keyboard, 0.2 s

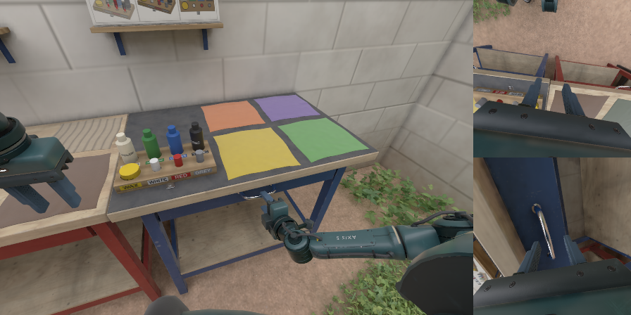R 94 546 435, -28 31 91, 9 95 -30, 47. L -312 281 222, -2 100 8, -98 0 -22, 41. Base. Head -17 39. Camera 1285, 0 63 78, 100 0 0

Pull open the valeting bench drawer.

R> a6 f1 w19
